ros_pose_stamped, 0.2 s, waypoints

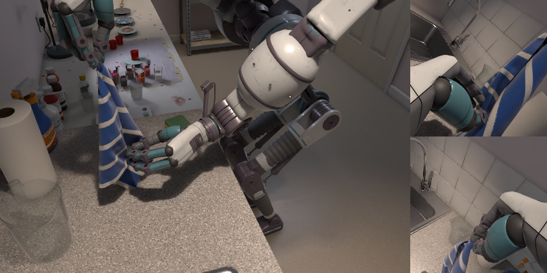R 680 486 535, -1 13 -99, 93 37 4, 0, tips 20 51 152, 31 65 155, 6 59 151. L 629 487 282, 90 -34 -26, -36 -93 -2, 13, tips 22 -40 153, 29 -74 155, 6 -74 155. Camera 650 1127 832, -22 -75 -63, -96 28 1
right_pose: {position: {x: 0.6803, y: 0.4858, z: 0.5346}, orientation: {x: -0.560, y: -0.826, z: -0.050, w: 0.040}}
right_gripper: {position: 0.0000}
right_thumb: {thumb_x: 0.0199, thumb_y: 0.0510, thumb_z: 0.1522}
right_index: {index_x: 0.0312, index_y: 0.0653, index_z: 0.1553}
right_middle: {middle_x: 0.0065, middle_y: 0.0586, middle_z: 0.1512}
left_pose: {position: {x: 0.6289, y: 0.4869, z: 0.2819}, orientation: {x: 0.781, y: -0.149, z: 0.598, w: 0.103}}
left_gripper: {position: 0.0130}
left_thumb: {thumb_x: 0.0215, thumb_y: -0.0403, thumb_z: 0.1531}
left_index: {index_x: 0.0295, index_y: -0.0735, index_z: 0.1547}
left_middle: {middle_x: 0.0060, middle_y: -0.0739, middle_z: 0.1547}

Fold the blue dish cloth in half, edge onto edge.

right_pose: {position: {x: 0.6773, y: 0.4850, z: 0.5342}, orientation: {x: -0.560, y: -0.826, z: -0.050, w: 0.040}}
right_thumb: {thumb_x: 0.0254, thumb_y: 0.0809, thumb_z: 0.1385}
right_index: {index_x: 0.0284, index_y: 0.0419, index_z: 0.1442}
right_middle: {middle_x: 0.0068, middle_y: 0.0544, middle_z: 0.1490}
left_pose: {position: {x: 0.6328, y: 0.4921, z: 0.2819}, orientation: {x: 0.780, y: -0.152, z: 0.597, w: 0.105}}
left_gripper: {position: 0.0697}
left_thumb: {thumb_x: 0.0215, thumb_y: -0.0125, thumb_z: 0.1527}
left_index: {index_x: 0.0296, index_y: -0.1020, index_z: 0.1543}
left_middle: {middle_x: 0.0056, middle_y: -0.1030, middle_z: 0.1543}
